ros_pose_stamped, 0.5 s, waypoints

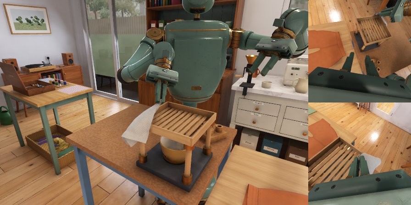R 597 -241 1117, 73 -11 -67, 13 -94 30, 7. L 561 103 1205, 25 -59 -77, -92 -39 0, 34. Base. Camera 1183 -274 1334, -93 2 -36, 2 100 -1
right_pose: {position: {x: 0.5974, y: -0.2414, z: 1.1169}, orientation: {x: 0.905, y: 0.122, z: 0.390, w: 0.115}}
right_gripper: {position: 0.0068}
left_pose: {position: {x: 0.5614, y: 0.1031, z: 1.2051}, orientation: {x: 0.785, y: -0.517, z: 0.283, w: 0.188}}
left_gripper: {position: 0.0336}
base: {forward: 0.0000, left: 0.0000, turn_left: 0.000}

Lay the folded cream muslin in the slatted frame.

right_pose: {position: {x: 0.5798, y: -0.1308, z: 1.0855}, orientation: {x: 0.890, y: 0.152, z: 0.387, w: 0.189}}
right_gripper: {position: 0.0055}
left_pose: {position: {x: 0.5611, y: 0.1035, z: 1.2055}, orientation: {x: 0.785, y: -0.517, z: 0.283, w: 0.189}}
